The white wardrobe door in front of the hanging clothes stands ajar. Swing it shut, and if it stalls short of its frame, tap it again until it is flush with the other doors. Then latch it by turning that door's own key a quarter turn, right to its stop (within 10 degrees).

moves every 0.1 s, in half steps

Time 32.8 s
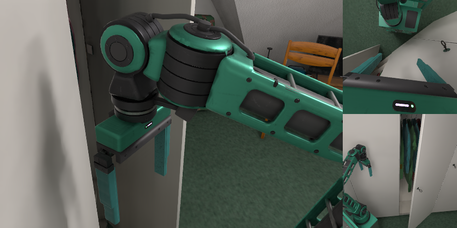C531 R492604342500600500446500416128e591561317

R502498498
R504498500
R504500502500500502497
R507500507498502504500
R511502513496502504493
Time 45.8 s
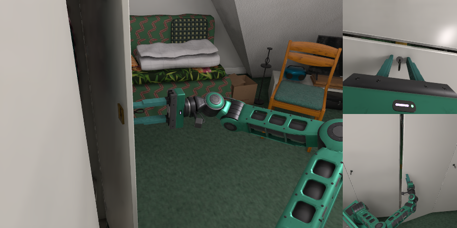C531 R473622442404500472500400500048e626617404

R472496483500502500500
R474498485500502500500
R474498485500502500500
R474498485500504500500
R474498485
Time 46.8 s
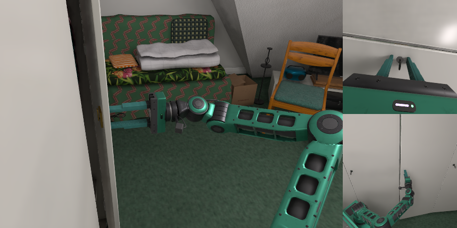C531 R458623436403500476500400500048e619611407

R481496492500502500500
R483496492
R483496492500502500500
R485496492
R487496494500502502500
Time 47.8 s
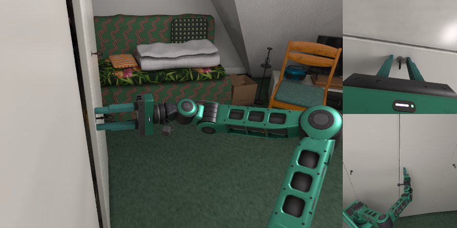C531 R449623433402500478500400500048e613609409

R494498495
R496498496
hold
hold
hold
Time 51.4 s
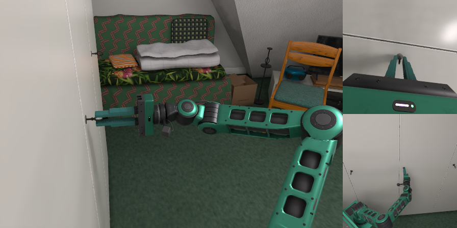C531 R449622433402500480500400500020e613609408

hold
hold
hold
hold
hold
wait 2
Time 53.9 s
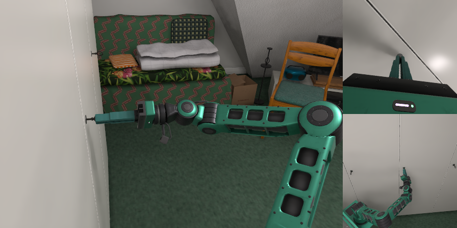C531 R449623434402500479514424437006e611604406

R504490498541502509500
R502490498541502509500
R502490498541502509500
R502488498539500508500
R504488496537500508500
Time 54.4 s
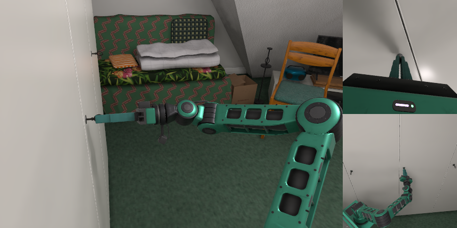C531 R449623434402500479519454413006e609601405

R502488496535502508500
R502488496534502506500
R503488494530502505500
R504488496524500505500
R505488494520500504500
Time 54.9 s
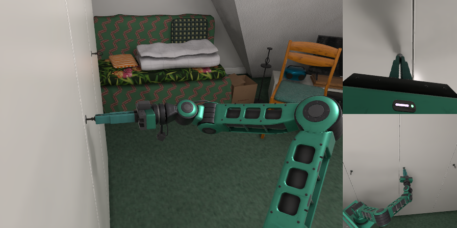C531 R449623434402500479521478405006e607599404

R505488494516502504500
R503488494514502504500
R503488494512502503500
R505488494512502503500
R505488494512502503500
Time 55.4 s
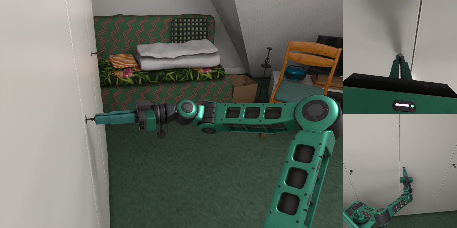C531 R449623434402500479521493402006e607598404

R505488494510502503500
R505488494508502503500e474498513
R505488494508502503500
R503488494508502503500
R503488494508502503500
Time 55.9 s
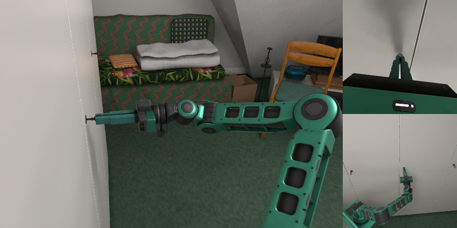C531 R449623434402500479521500402006e606597403

R505488494508502503500
R502496496500500500500
hold
hold
hold
hold
R502498496
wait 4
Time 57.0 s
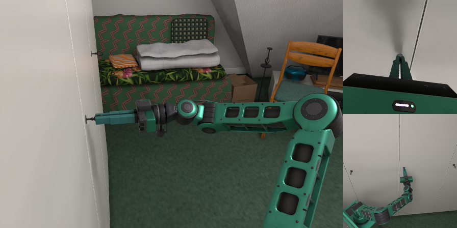C531 R449623434402500479521500402006e605597403

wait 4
R502498496500500500540
R502498496500500500540
R502498496500500500540
R502500498500500500539
hold
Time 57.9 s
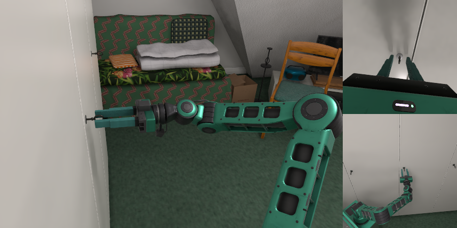C531 R448622434402500479521500402046e605597403

hold
hold
hold
hold
hold
R506498499500500500510
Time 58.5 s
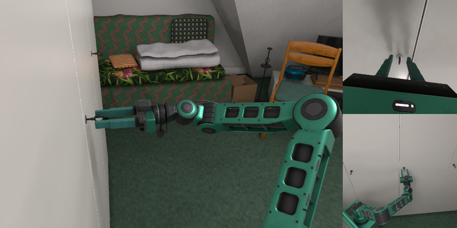C531 R449623434402500479521500402060e605597403

R512496499
R520496500500500500511
R528498503
R538498506500500500511
R547496507
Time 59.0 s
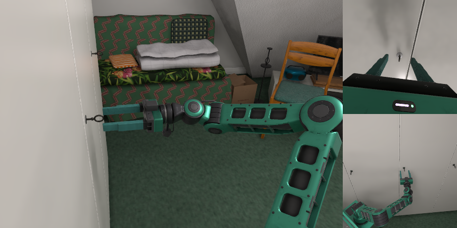C531 R455623435402500479521500402082e609598401

R553496508500500500512
R557496508
R559498511500500500511
R559498511
R553498508500500502511
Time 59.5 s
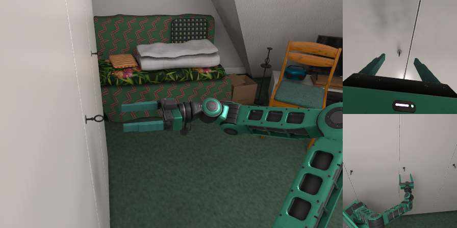C531 R470623438402500480520500402116e619599396

R547498507e505514511
R538498506500498500512
R530496503
R522498502
hold
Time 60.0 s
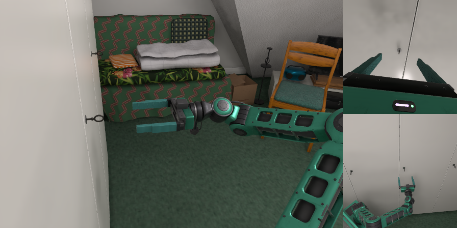C531 R478623439402500479521500402128e623601393

hold
hold
hold
hold
hold
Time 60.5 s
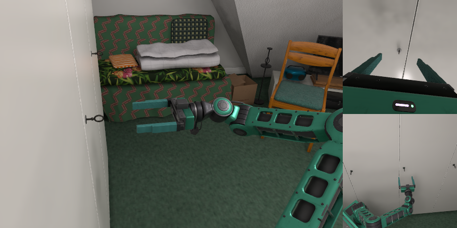C531 R478623439402500479521500402128e623601393

hold
hold
hold
hold
hold
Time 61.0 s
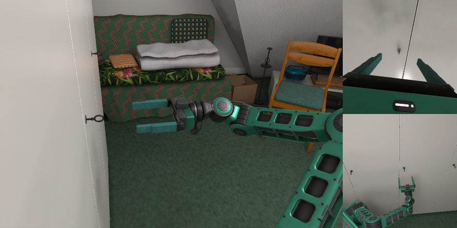C531 R478623439402500479521500402128e623601393

done
